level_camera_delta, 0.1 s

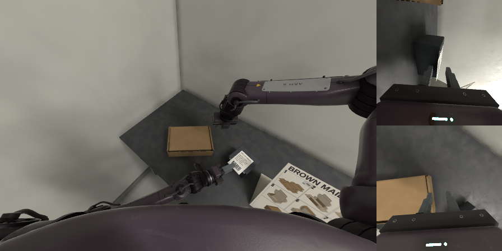R 172 549 409, 0 97 26, 100 0 0, 34. L 213 627 210, 91 13 39, 11 -99 8, 32. Base. Head 0 53. Camera 708, 0 80 60, 100 0 0

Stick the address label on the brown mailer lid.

R499500500500500500500 L508499503500500500500 B500500500
